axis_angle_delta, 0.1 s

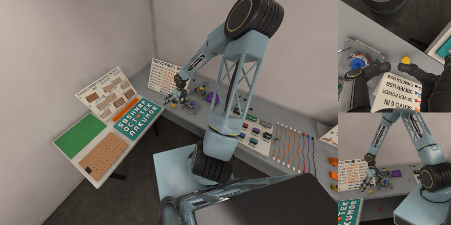R 603 -49 85, 0 0 -100, 33 94 0, 15, tips 0 -21 158, 30 124 157, 0 17 160, -30 125 157. Base. Camera 9 186 871, 54 -13 -83, -24 -97 0

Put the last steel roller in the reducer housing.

position: 4.1 4.7 0.0; rotation: 0.00 0.00 -1.00 2.0; gripper: 1.5; thumb: 0.0 0.0 0.0; index: 0.0 -0.1 0.1; middle: 0.0 0.0 0.0; ring: 0.0 0.0 0.0
base: 0.0 0.0 0.0
